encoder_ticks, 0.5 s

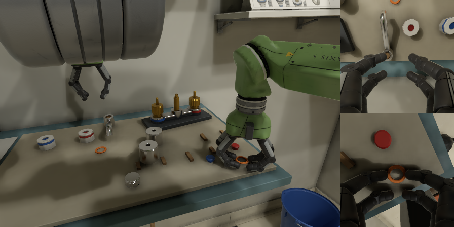R joints -28 -59 85 66 144 112 -69, 318 -73 12, -1 0 -100, -50 -87 0, 26, tips 19 -22 130, 18 20 130, -18 15 129, -18 -14 128. L joints 8 24 57 20 44 -125 -54, 623 277 137, 0 0 -100, 0 100 0, 37, tips 19 27 146, 18 -26 146, -18 -27 147, -18 26 146. Torso joints 786. Base. Camera -35 187 336, 89 -21 -41, -24 -97 -3
1733,1375,3014,2798,3681,3323,1263,26,19,-22,130,18,20,130,-18,15,129,-18,-14,128,2142,2321,2698,2272,2548,622,1431,37,19,27,146,18,-26,146,-18,-27,147,-18,26,146,786,0,0,2048

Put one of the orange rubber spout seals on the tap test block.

1745,1447,3070,2738,3628,3422,1267,10,19,-14,128,18,9,126,-18,9,127,-18,-8,126,2142,2323,2695,2271,2547,623,1430,37,19,27,146,18,-27,146,-18,-27,147,-18,27,146,786,0,0,2048
